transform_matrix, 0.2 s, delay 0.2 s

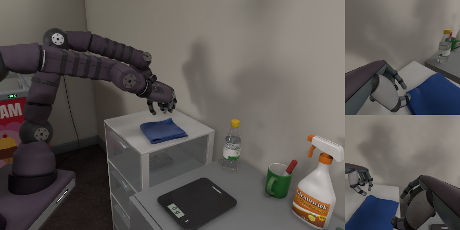R 511 354 145, 0 48 -88, 89 40 22, 30, tips 15 10 140, 15 75 141, 7 35 80, -9 32 70, -22 31 63. L 500 540 72, 22 -31 -92, -90 -44 -6, 3, tips 15 -28 139, 15 -56 140, 7 -35 80, -9 -32 70, -22 -32 63. Camera 705 -570 509, -15 91 -38, 99 17 2
right matrix: -0.457 0.889 -0.001 0.511 0.780 0.401 0.480 0.354 0.427 0.219 -0.877 0.145; gripper: 0.030; thumb: 0.015 0.010 0.140; index: 0.015 0.075 0.141; middle: 0.007 0.035 0.080; ring: -0.009 0.032 0.070; little: -0.022 0.031 0.063
left matrix: 0.384 -0.897 0.218 0.500 -0.843 -0.437 -0.314 0.540 0.376 -0.063 -0.924 0.072; gripper: 0.003; thumb: 0.015 -0.028 0.139; index: 0.015 -0.056 0.140; middle: 0.007 -0.035 0.080; ring: -0.009 -0.032 0.070; little: -0.022 -0.032 0.063

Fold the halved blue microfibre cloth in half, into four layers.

right matrix: -0.457 0.890 -0.001 0.511 0.780 0.401 0.481 0.354 0.429 0.219 -0.877 0.145; middle: 0.007 0.035 0.079
left matrix: 0.161 -0.983 0.087 0.482 -0.898 -0.183 -0.400 0.557 0.409 -0.014 -0.912 0.125; gripper: 0.021; thumb: 0.015 -0.012 0.139; index: 0.015 -0.071 0.140; middle: 0.007 -0.035 0.079; little: -0.022 -0.032 0.062
